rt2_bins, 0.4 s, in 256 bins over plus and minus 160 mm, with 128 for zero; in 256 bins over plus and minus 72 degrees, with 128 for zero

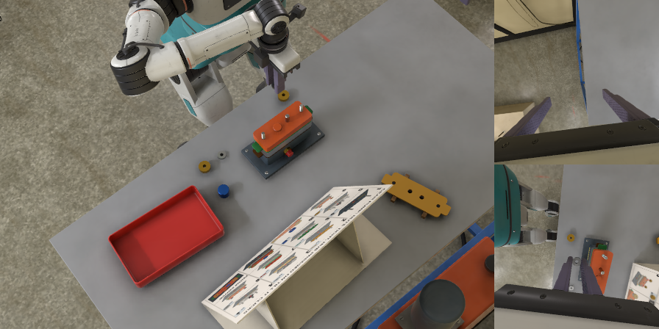R 362 -131 1068, 1 0 -100, 100 -5 1, 21. L 493 453 1059, 0 0 -100, 0 -100 0, 128. Base. Camera 1082 -727 2562, -36 24 -90, 65 76 -6

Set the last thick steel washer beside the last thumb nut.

0 111 125 74 128 128 128 255 128 128 128 128 128 128 0 128 128 128
